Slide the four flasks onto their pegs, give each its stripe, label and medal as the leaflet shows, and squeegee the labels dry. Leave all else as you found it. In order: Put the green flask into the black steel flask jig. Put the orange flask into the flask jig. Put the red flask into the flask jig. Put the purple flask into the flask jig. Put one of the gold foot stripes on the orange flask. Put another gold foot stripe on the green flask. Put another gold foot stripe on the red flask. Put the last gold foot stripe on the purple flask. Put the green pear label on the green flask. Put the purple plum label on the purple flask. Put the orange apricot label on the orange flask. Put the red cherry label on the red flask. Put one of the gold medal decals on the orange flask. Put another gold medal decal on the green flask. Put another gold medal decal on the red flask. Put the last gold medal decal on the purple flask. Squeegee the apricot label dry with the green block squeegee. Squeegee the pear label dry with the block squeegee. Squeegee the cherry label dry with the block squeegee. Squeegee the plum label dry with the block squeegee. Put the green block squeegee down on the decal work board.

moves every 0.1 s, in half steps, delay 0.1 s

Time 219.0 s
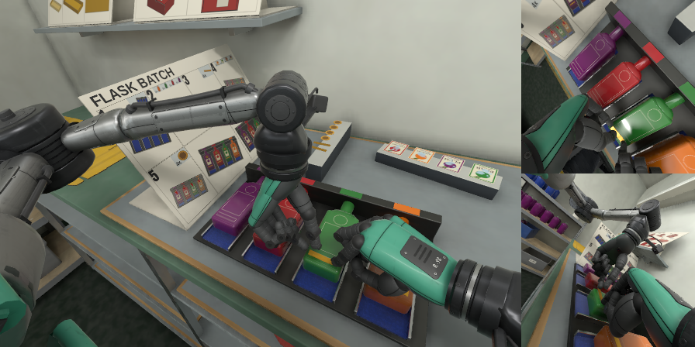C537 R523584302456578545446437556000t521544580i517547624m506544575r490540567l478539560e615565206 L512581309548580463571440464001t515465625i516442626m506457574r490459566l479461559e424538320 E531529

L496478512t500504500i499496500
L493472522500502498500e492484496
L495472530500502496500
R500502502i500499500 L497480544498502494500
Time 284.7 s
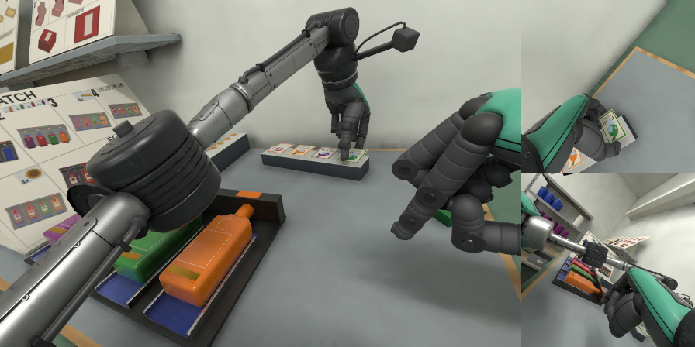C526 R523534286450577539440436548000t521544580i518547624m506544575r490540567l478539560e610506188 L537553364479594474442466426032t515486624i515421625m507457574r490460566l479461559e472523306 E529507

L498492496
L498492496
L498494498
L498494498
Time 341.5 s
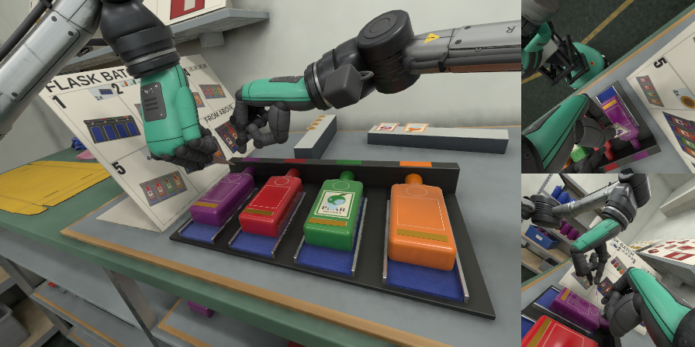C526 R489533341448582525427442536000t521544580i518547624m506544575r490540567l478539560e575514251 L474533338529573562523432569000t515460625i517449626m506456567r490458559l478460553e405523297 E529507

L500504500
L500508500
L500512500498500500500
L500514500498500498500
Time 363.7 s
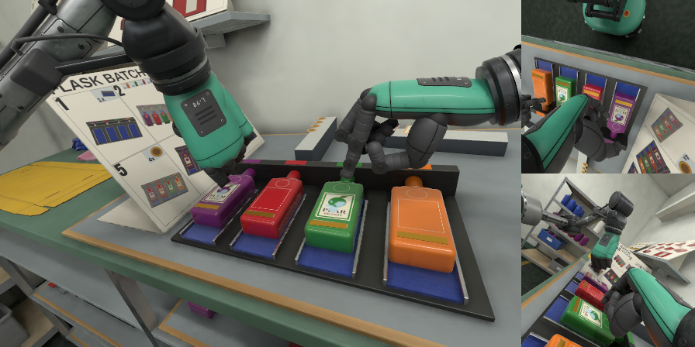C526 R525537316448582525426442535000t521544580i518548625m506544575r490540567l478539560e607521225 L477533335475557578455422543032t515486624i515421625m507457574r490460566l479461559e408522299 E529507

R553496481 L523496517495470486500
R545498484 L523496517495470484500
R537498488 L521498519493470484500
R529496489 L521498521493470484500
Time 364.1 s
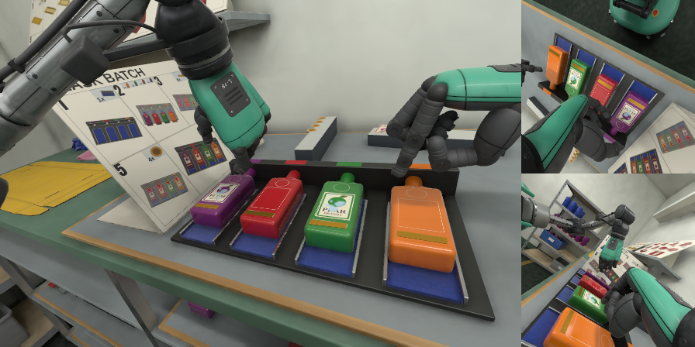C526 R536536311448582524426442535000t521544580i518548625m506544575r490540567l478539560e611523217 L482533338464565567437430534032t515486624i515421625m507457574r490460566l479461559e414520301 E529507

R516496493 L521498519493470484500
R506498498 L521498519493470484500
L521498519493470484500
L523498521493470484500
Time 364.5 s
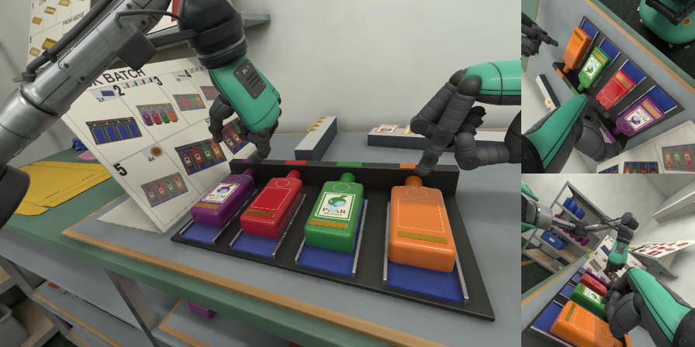C526 R540536310448582524426442535000t521544580i518548625m506544575r490540567l478539560e612524215 L487533342458573554423440522032t515486624i515421625m507457574r490460566l479461559e419519303 E529507

L523498521493470484500e518492505
L523500521493470484500
L523498521493472484500
L523500521491472484500
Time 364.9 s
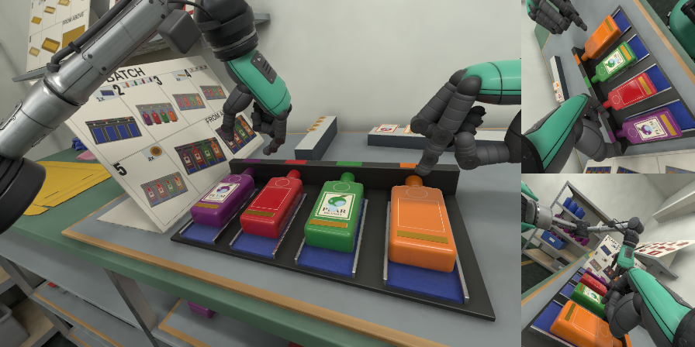C526 R540536310448582524426443535000t521544580i518548625m506544575r490540567l478539560e612524215 L492533345457582538413451506032t515486624i515421625m507457574r490460566l479461559e423518305 E529507

L523500521491470484500
L525502521493470486500
L525500523493470486500
L523500523493468486500
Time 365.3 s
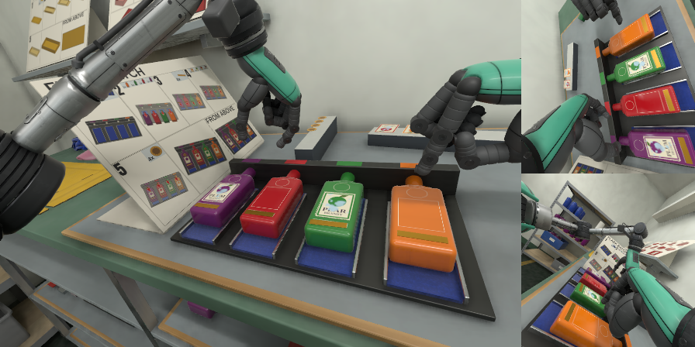C526 R540536310448582524426443535000t521544580i518548625m506544575r490540567l478539560e612524215 L497533349460589522409461489032t515486624i515421625m507457574r490460566l479461559e428518306 E529507

L523502523493468486500
L525504523493470486500
L525504523495468488500
L525504523495468490500e522492501
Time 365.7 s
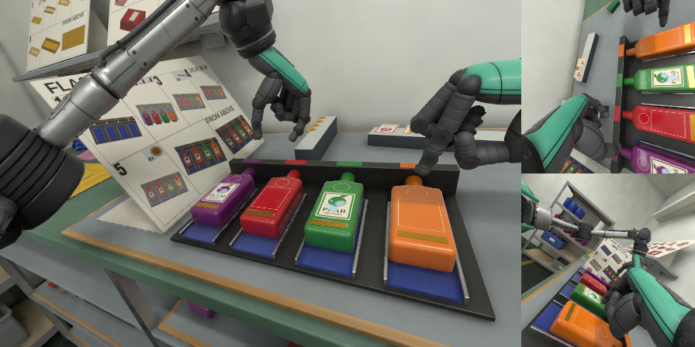C526 R540536310448582524426443535000t521544580i518548625m506544575r490540567l478539560e612524215 L503534354466594507410469470032t515486624i515421625m507457574r490460566l479461559e433518307 E529507

L525504523495468490500
L523504521495468488500
L523506521495466490500
L523504523494466492500
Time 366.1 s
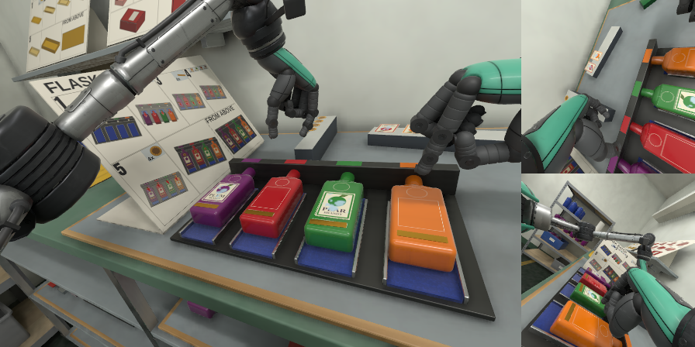C526 R540536309448582524426443535000t521544580i518548625m506544575r490540567l478539560e612524215 L509535358473596494418474450032t515486624i515421625m507457574r490460566l479461559e438517308 E529507

L523504521496470494500
L521504517498472496500
L519504515498476496500
L515504513498480496500
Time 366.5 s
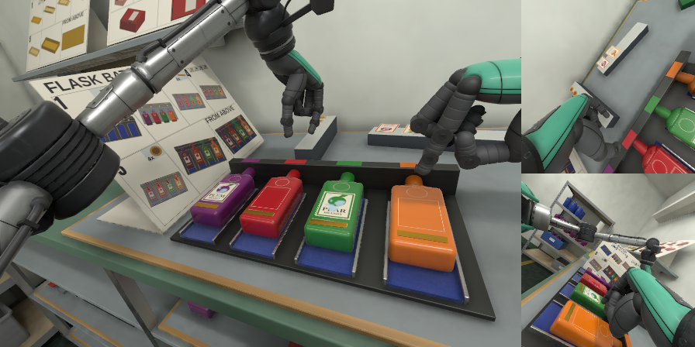C526 R540536309448582524426443535000t521544580i518548625m506544575r490540567l478539560e612524215 L514537362480597485431475432032t515486624i515421625m507457574r490460566l479461559e444517308 E529507

L511504511498484498500
L510502508500488498500
L506500504500492498500
hold
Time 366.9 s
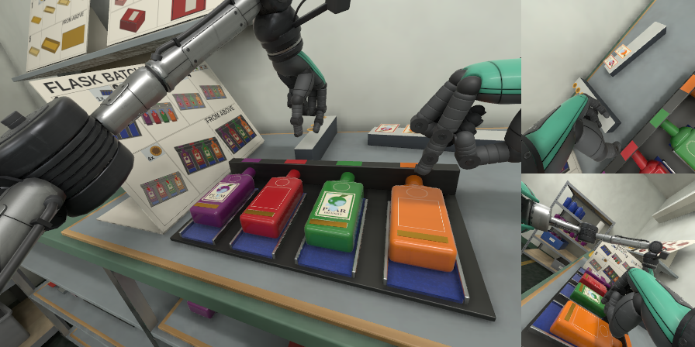C526 R540536309448582524426443535000t521544580i518548625m506544575r490540567l478539560e612524215 L518537365485597481439476424032t515486624i515421625m507457574r490460566l479461559e448517308 E529507

hold
hold
B503496500
B508488500
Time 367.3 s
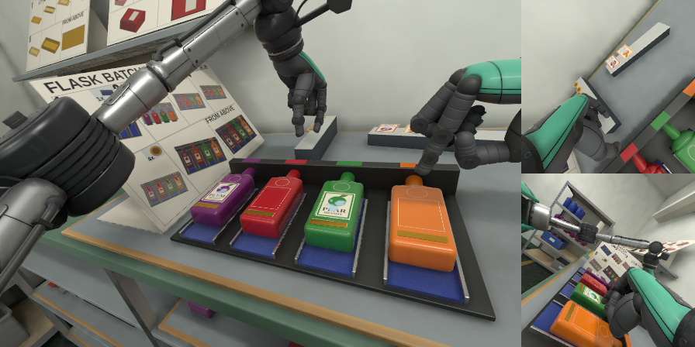C526 R540536309448582524426443535000t521544580i518548625m506544575r490540567l478539560e612524215 L518537365485597481440476423032t515486624i515421625m507457574r490460566l479461559e448517308 E529507

B515479501
R508502500 B520472501
L506502500500500502500 B524466501
L502500500 B527461502
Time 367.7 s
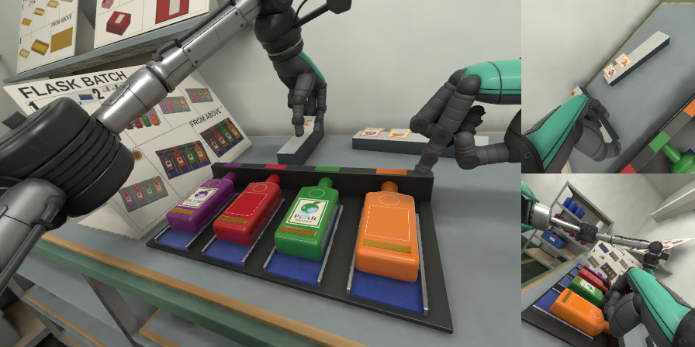C526 R540536310448582524426443535000t521544580i518548625m506544575r490540567l478539560e610524215 L518538365485597481440476423032t515486624i515421625m507457574r490460566l479461559e446517308 E529507

B530458502
B531457502
B531457502
B529458501
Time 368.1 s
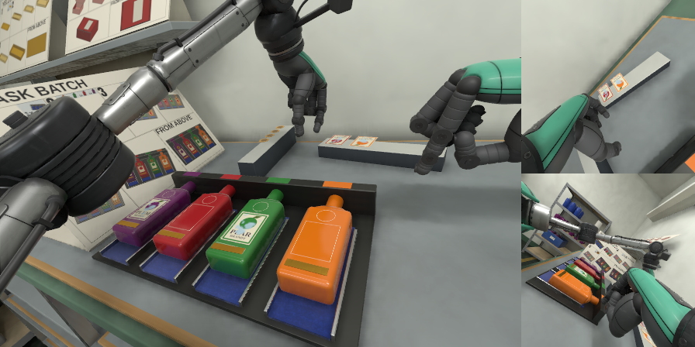C526 R540536309448582524426443535000t521544580i518548625m506544575r490540567l478539560e609524214 L518537365485597481440476423032t515486624i515421625m507457574r490460566l479461559e445517308 E529507

B526462501
B523468501
B518476501
B512483501
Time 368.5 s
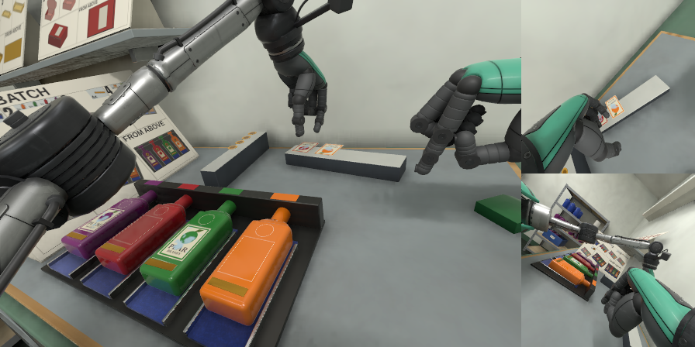C526 R540536309448582524426442535000t521544580i518548625m506544575r490540567l478539560e610524215 L518537365485597481440476423032t515486624i515421625m507457574r490460566l479461559e446517308 E529507

B506491500
hold
hold
hold
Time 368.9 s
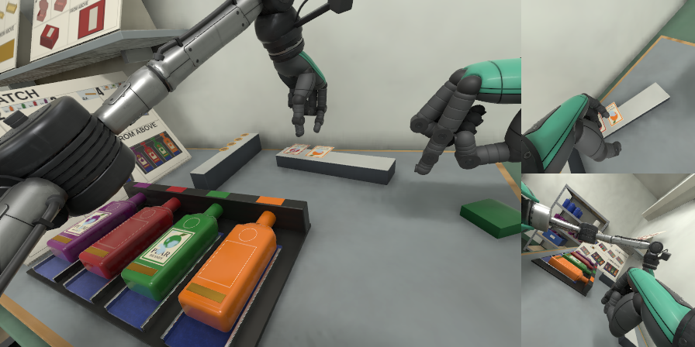C526 R540536309448582524426442535000t521544580i518548625m506544575r490540567l478539560e612524215 L518537365485597481440476423032t515486624i515421625m507457574r490460566l479461559e448517308 E529507

hold
hold
hold
hold
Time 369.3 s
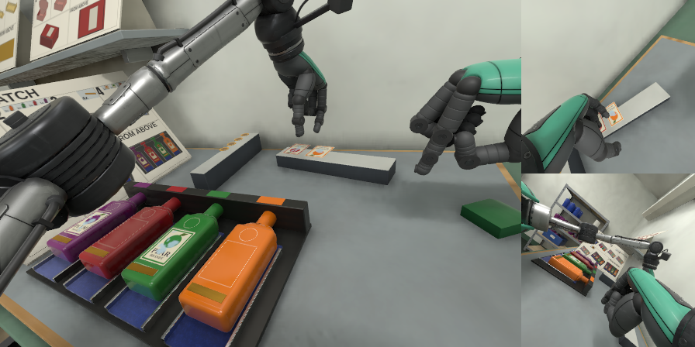C526 R540536309448582524426443535000t521544580i518548625m506544575r490540567l478539560e612524215 L518538365485597481440476423032t515486624i515421625m507457574r490460566l479461559e448517308 E529507

L504504504
L509508512
L511512519
L513512521
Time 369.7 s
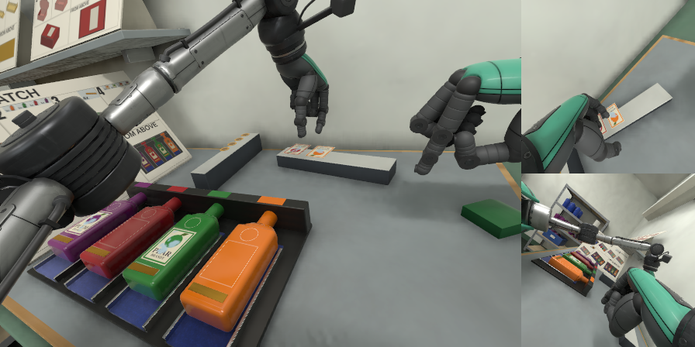C526 R540536309448582524426443535000t521544580i518548625m506544575r490540567l478539560e612524215 L519539367485597481440475424032t515486624i515421625m507457574r490460566l479461559e450517308 E529507

L515514523500502500500
L515516527
L515518527
L515518525500500500500
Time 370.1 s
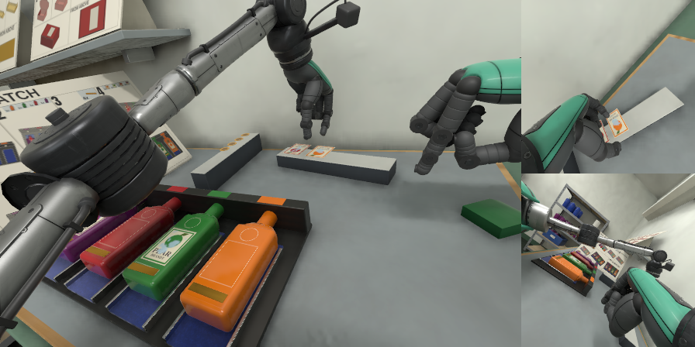C526 R540536309448582524426443535000t521544580i518548625m506544575r490540567l478539560e612524215 L523542372485597480440475424032t515486624i515421625m507457574r490460566l479461559e458518308 E529507

L511518521
L507520514500500502500
L504520508
L502518502
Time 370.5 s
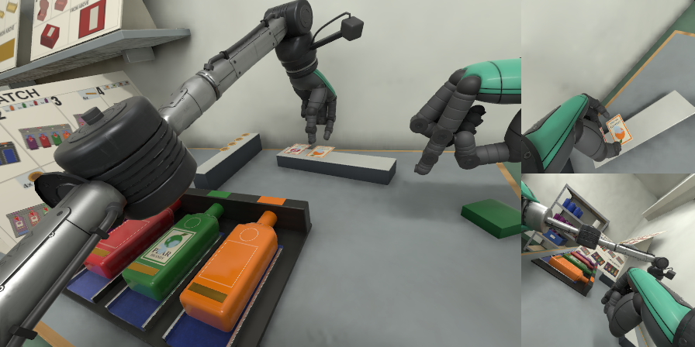C526 R540536309448582524426443535000t521544580i518548625m506544575r490540567l478539560e612524215 L525547376484597480440474424032t515486624i515421625m507457574r490460566l479461559e466519306 E529507

L500516500500500500500
L500512498
hold
hold
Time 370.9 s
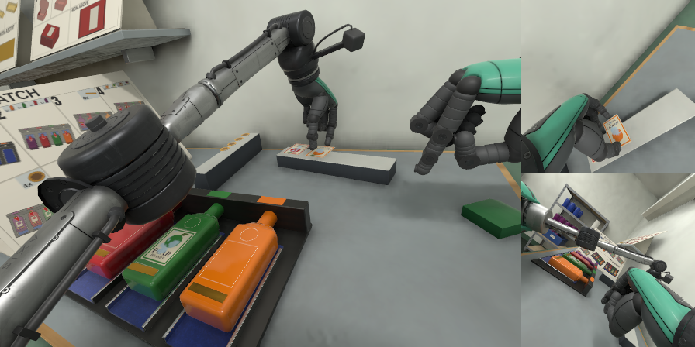C526 R540536309448582524426443535000t521544580i518548625m506544575r490540567l478539560e612524215 L525550376484597480440474424032t515486624i515421625m507457574r490460566l479461559e465521307 E529507

hold
L500502500498502500500
L500508500498502502500
L500510500498500502500
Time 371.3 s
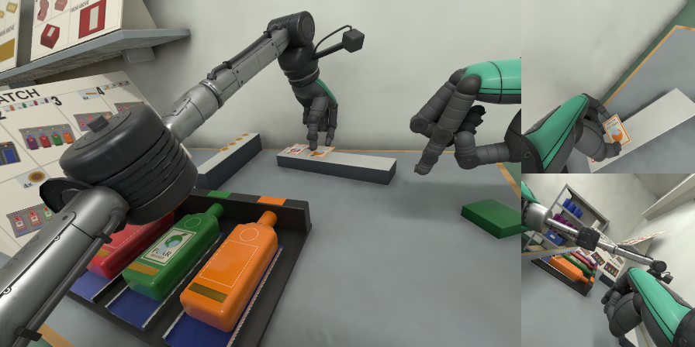C526 R540536309448582524426443535000t521544580i518548625m506544575r490540567l478539560e612524215 L525551376483596479439473425032t515486624i515421625m507457574r490460566l479461559e466521307 E529507

L498510500496500504500
L496508496494500504500
L496506492496500504500
L494504492496500504500
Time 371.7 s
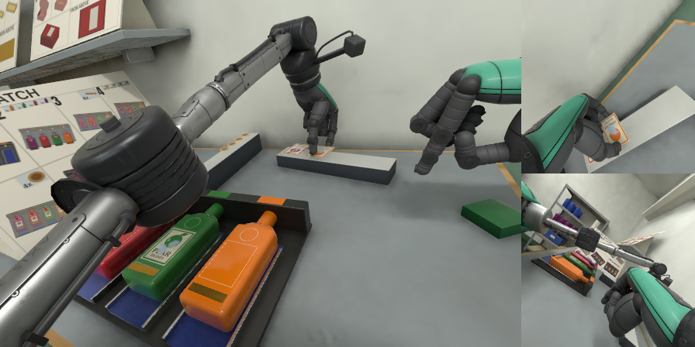C526 R540536309448582524426443535000t521544580i518548625m506544575r490540567l478539560e612524215 L525553375481595476440469426032t515486624i515421625m507457574r490460566l479461559e469522306 E529507

L494500494496500504500
L496494494
L496488494
L494488496
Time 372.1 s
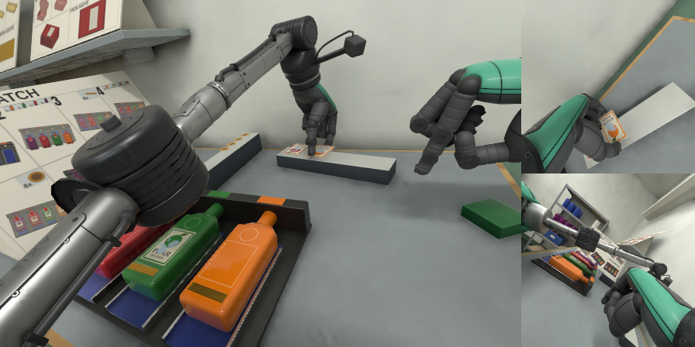C526 R540536309448582524426443535000t521544580i518548625m506544575r490540567l478539560e612524215 L524552374479594474441466427032t515486624i515421625m507457574r490460566l479461559e469522306 E529507

L496490496
L498492496
L498494498500500498500
L498496498
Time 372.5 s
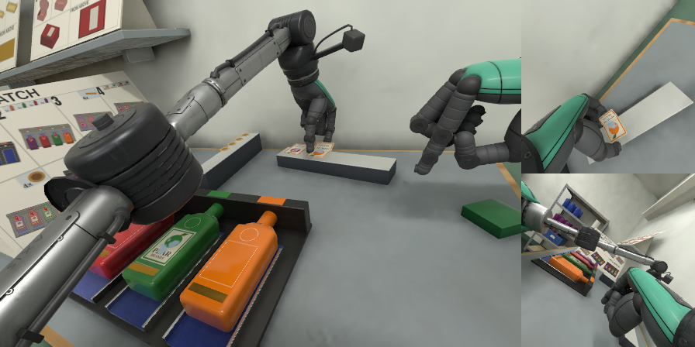C526 R540536309448582524426443535000t521544580i518548625m506544575r490540567l478539560e612524215 L523551373479594474441467427032t515486624i515421625m507457574r490460566l479461559e467521306 E529507

hold
hold
hold
L500500502502500500500t500498500i500501500
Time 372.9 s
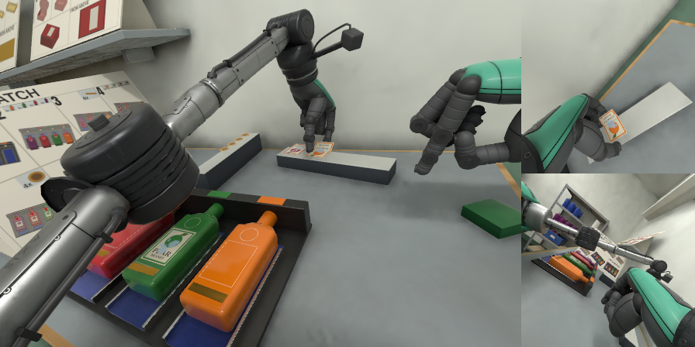C526 R540536309448582524426443535000t521544580i518548625m506544575r490540567l478539560e612524215 L523550373480594474441467427032t515486624i515421625m507457574r490460566l479461559e466521307 E529507

L502500504504500498500t500492499i500507499m500500499r500500499
L504502504504498498500t500497500i500502500m499500500r499500500
L504502504504498498500t500495500i500504500
L502502502t501489499i501511499m500500498r500500498l500500498
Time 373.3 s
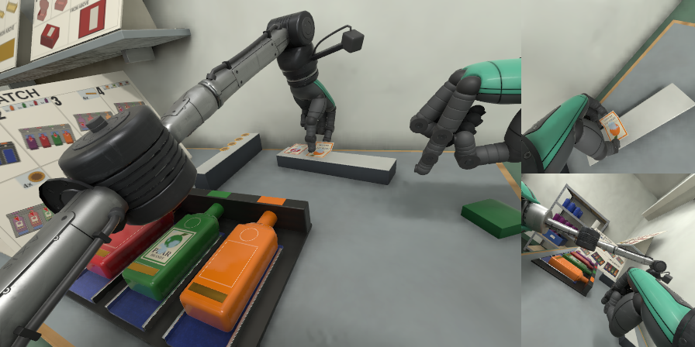C526 R540536309448582524426443535000t521544580i518548625m506544575r490540567l478539560e612524215 L524551374481595476441469425026t515481624i515425625m506457574r490460566l479461559e465521307 E529507

Lt500498500i500503500m501500500r501500500l500499500
Lt500503500i500497500m500500501l500500501
Lr500500501
Lt500498500i500502500
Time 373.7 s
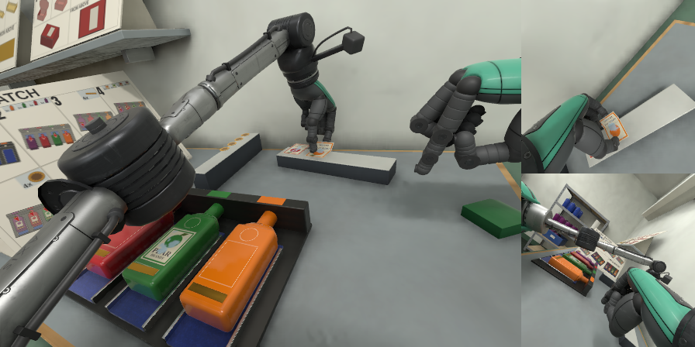C526 R540536309448582524426443535000t521544580i518548625m506544575r490540567l478539560e612524215 L524551374481595477441470425022t515479624i515427625m506457574r491460566l479461559e465522307 E529507

L502500500502502498500i500503500
L504500502504502498500t500495500
L504500504504500498500t500497500i500503500
L504500504502500498500
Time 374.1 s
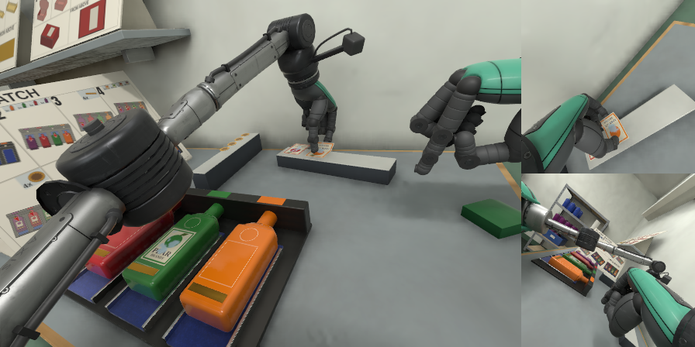C526 R540536309448582524426443535000t521544580i518548625m506544575r490540567l478539560e612524215 L524551375482596479440472425018t515476624i516428625m506457574r490460566l479461560e464522308 E529507

L502500502502500498500i500503500
Lt500498500
Lt500492498i500507498m500500498r500500498l500500498
Lt499500500i499500500m500499500r499500500l501500500
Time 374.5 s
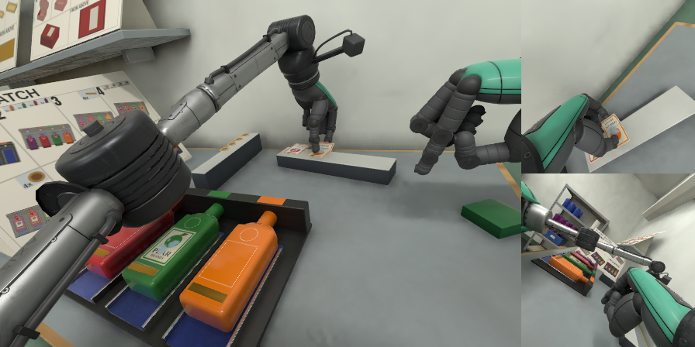C526 R540536309448582524426443535000t521544580i518548625m506544575r490540567l478539560e612524215 L525552375483596480440474425015t515474624i516431625m506457574r490460566l479461560e463522308 E529507

L500500500t500495499i500505499m500500499r500500499l500500499
L502498502502500498500t500499501i500500501m500500501r500500501l500500501
L504498504i500502501m500500501
L504498506502500496500t500498501i500501501
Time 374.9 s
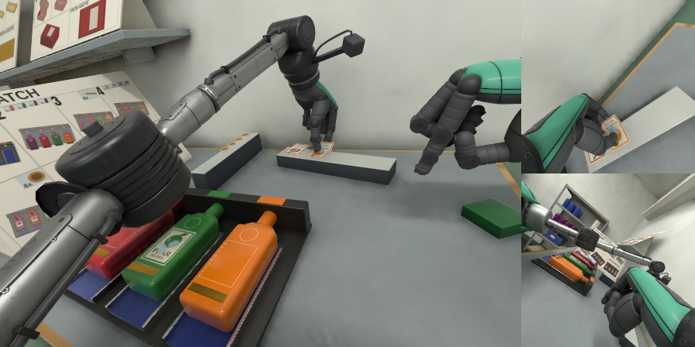C526 R540536309448582524426443535000t521544580i518548625m506544575r490540567l478539560e612524215 L525552376484597481439475425009t515469624i516434625m506457573r490460565l478461559e463522308 E529507

L506498504i500504500
L502498502502500498500i500505500
Lt501492498i501509498m500500499r500500499l501500499
Lt500499500i500501500m500500501r500500501l501500500
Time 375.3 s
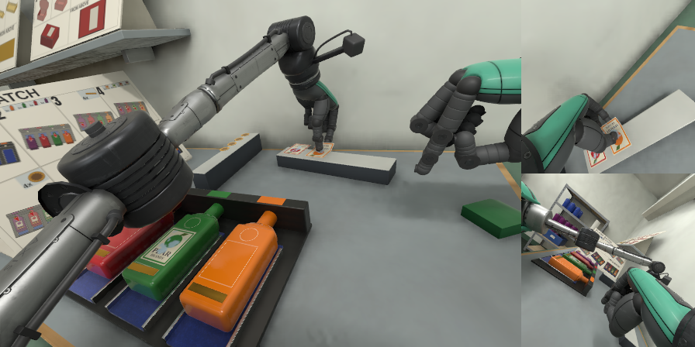C526 R540536309448582524426443535000t521544580i518548625m506544575r490540567l478539560e612524215 L526551377485597482439477424006t515468624i516438625m506457574r490460566l478461560e464523308 E529507

Lt500496499i500504499m501500500r500499500
Lt499501501i499499501m500500501r500500501
L502498500t499498501i500503501
L502498502t499498501i500503501
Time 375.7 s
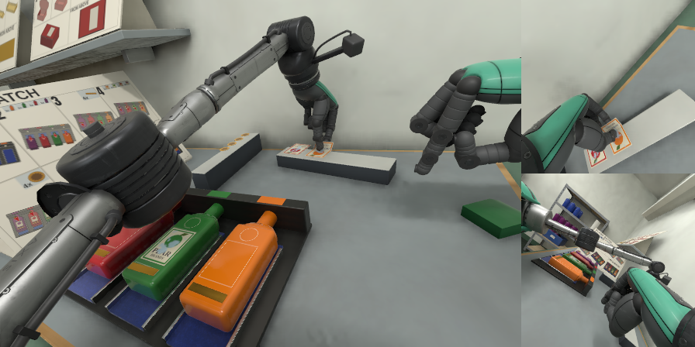C526 R540536309448582524426443535000t521544580i518548625m506544575r490540567l478539560e612524215 L526551377485597482439477424001t515464624i516441625m506457574r490460566l479461560e463523308 E529507

Lt500495500i501505500
L500498502t500494500i501507500
Lt500497499i500504499
Lt501494498i501507498m500500498r500500498l500500498
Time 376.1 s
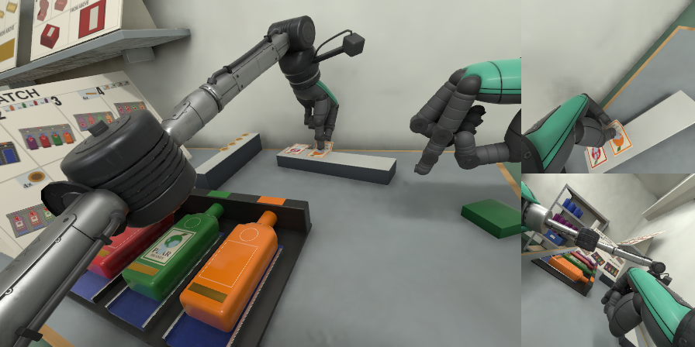C526 R540536309448582524426443535000t521544580i518548625m506544575r490540567l478539560e612524215 L526551377485597482439477424000t515460625i516446626m506457574r490460566l479461560e465522308 E529507

Lt501493497m500500497r500500497l500500497
L500500500m500500497r500500497
Lt500493498m500500497r500500497l500500497
Lm500500497r500500497
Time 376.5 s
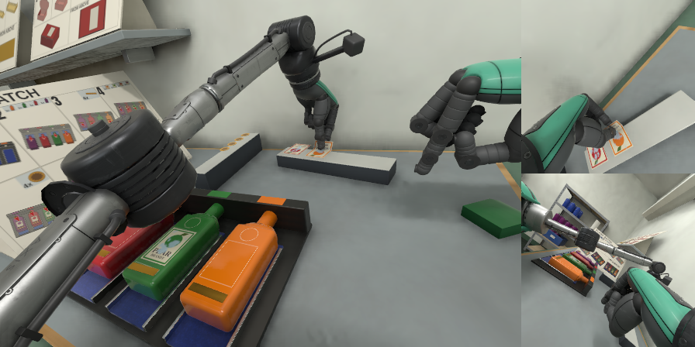C526 R540536309448582524426443535000t521544580i518548625m506544575r490540567l478539560e612524215 L526551377485597482439477424000t515460624i517448625m506457572r490460563l479461557e465522308 E529507

Lm500500497l500499498
hold
Lm500500497r500499498l500499499
hold
hold
